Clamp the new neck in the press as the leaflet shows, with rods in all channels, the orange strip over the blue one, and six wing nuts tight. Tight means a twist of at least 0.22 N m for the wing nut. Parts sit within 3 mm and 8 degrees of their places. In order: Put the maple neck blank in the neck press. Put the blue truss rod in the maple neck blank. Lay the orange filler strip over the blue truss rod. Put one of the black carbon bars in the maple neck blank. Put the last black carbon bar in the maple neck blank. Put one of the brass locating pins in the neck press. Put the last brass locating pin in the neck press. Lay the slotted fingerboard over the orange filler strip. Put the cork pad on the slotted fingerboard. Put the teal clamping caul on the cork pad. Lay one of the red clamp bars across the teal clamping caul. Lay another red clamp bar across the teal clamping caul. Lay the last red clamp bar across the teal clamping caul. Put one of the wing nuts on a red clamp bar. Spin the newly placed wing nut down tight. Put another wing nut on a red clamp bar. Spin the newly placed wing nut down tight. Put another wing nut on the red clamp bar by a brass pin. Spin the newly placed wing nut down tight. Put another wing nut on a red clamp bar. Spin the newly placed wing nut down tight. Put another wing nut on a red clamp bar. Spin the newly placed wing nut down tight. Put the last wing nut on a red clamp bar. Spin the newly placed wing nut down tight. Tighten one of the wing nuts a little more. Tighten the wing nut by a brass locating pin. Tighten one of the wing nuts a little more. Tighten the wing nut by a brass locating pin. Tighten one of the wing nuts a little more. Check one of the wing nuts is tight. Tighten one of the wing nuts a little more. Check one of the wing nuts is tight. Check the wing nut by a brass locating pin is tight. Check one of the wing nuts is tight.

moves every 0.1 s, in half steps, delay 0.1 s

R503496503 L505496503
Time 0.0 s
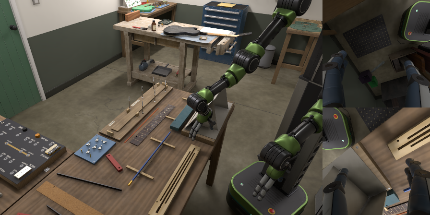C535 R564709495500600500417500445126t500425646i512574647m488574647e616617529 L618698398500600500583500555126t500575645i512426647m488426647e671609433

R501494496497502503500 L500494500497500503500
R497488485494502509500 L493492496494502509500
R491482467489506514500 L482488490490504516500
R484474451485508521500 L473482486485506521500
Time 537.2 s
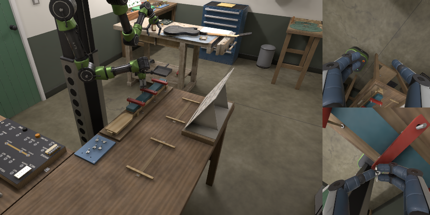C535 R473702607499599512528511405003t500490629i512510630m488510630e394657569 L489658769500600500600500502072t500545645i512457646m488456646e446649701

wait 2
R496500499
hold
R496502499
hold
R496502499
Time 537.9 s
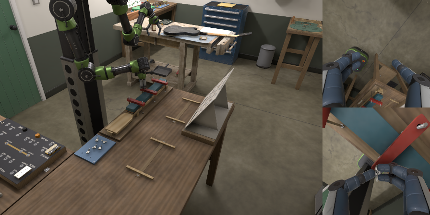C535 R473703607499599512528511405003t500490629i512510630m488510630e393657569 L489658769500600500600500502072t500545645i512457646m488456646e446649701

R496502499
hold
R496502499
R498498500
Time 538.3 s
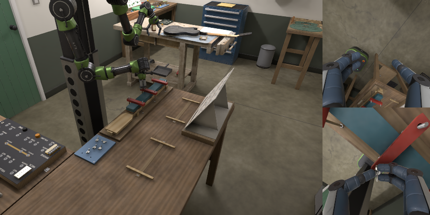C535 R473703607499599512528511405003t500490629i512510630m488510630e393657569 L489658769500600500600500502072t500545645i512457646m488456646e446649701

hold
Ri500492495m500494496
hold
R496498501t500503500i500493496m500494497
Rt500502499i500496498m500497498
R496498501500502500500
R496500501500512500500t500503498m500496498
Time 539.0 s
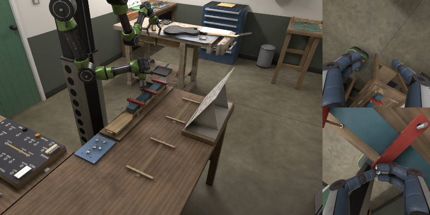C535 R473703607499599512528511405001t500492628i512510631m488510631e393657569 L489658769500600500600500502072t500545645i512457646m488456646e446649701

R496500501500526500500t500504498i500495497
R496500501500536500500i500494497m500495497
R496500501500540500500t500504498m500494497
R496500501500542498500
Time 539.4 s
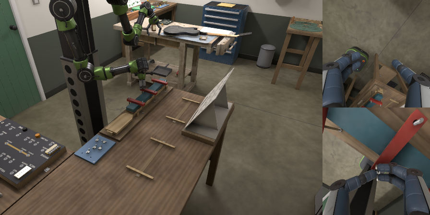C535 R473703607500599512517512402000t500493627i512510631m488510631e391657569 L489658769500600500600500502072t500545645i512457646m488456646e446649701

R496500501500542498500t500505498
R498500502500542500500
R498500502500542500500
R498500502500542500500
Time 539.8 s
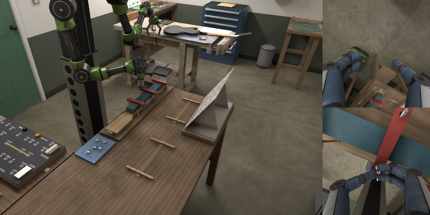C535 R473703607503599511494512401000t500493627i512510631m488510631e386658568 L489658769500600500600500502072t500545645i512457646m488456646e446649701

R498500502500544500500
R498500502500544500500
R498500502500544500500
R498500502500542498500
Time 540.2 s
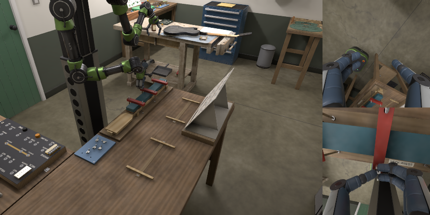C535 R473703607505599510470511405000t500493628i512510631m488510631e381658567 L489658769500600500600500502072t500545645i512457646m488456646e446649701

R498500502500542498500
R498500502500542500500
R498500502500542500500
R498500502500542500500
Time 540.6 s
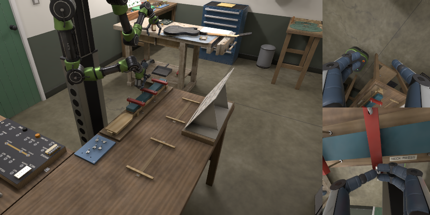C535 R474703607508599509448512415000t500493628i512510631m488510631e377658566 L489658769500600500600500502072t500545645i512457646m488456646e446649701

R498500502500544500500
R498500502500544500500
R498500502500542498500
R498500502500530498500
